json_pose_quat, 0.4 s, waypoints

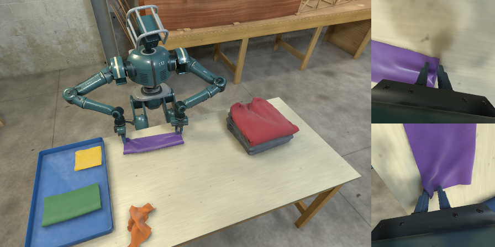R 350 -273 822, 24 -2 -97, 97 -7 24, 22. L 385 90 820, 9 -10 -99, 8 99 -10, 22. Base. Camera 1403 -184 1938, -68 22 -70, 30 95 0
{"right": {"position": [0.350, -0.273, 0.822], "rotation": [0.089, 0.727, 0.676, 0.082], "gripper": 0.022}, "left": {"position": [0.385, 0.090, 0.820], "rotation": [0.048, 0.040, 0.997, -0.050], "gripper": 0.022}, "base": [0.000, 0.000, 0.000]}

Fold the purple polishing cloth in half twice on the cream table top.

{"right": {"position": [0.334, -0.272, 0.824], "rotation": [0.065, 0.726, 0.682, 0.058]}, "left": {"position": [0.385, 0.106, 0.821]}}
